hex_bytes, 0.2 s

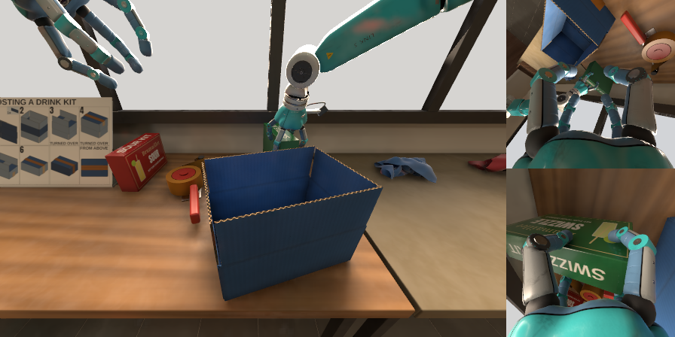R 96 194 491, -6 94 33, -57 24 -79, 74, tips 0 -41 122, 41 0 122, 0 46 123, -45 0 123. L -179 -8 277, 56 82 13, -80 57 -18, 55, tips 0 34 123, 34 0 123, 0 -34 123, -34 0 123. Base. Head -16 30. Camera 343, 0 50 86, 100 0 0

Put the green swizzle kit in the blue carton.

7DB7CD7558008008008818008008008008008008008008008008008008028027FC800800800905800800800800800800800800800800800800800800800800800
